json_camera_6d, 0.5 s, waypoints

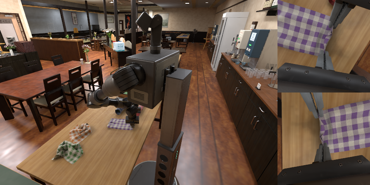R -39 256 1301, -2 98 20, -100 -3 4, 2. L -51 295 1208, 1 72 69, 100 2 -3, 4. Base. Camera 841, 0 -89 -45
{"right": {"position": [-0.039, 0.256, 1.301], "rotation": [-0.046, 0.200, -0.979, -0.999, -0.032, 0.040], "gripper": 0.002}, "left": {"position": [-0.051, 0.295, 1.208], "rotation": [0.034, -0.691, 0.722, 0.999, 0.016, -0.032], "gripper": 0.004}, "base": [0.000, 0.000, 0.000]}

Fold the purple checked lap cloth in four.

{"right": {"position": [-0.054, 0.217, 1.283], "rotation": [-0.046, 0.200, -0.979, -0.999, -0.031, 0.040], "gripper": 0.000}, "left": {"position": [-0.068, 0.264, 1.194], "rotation": [0.051, -0.690, 0.722, 0.999, 0.024, -0.047], "gripper": 0.005}, "base": [0.000, 0.000, 0.000]}
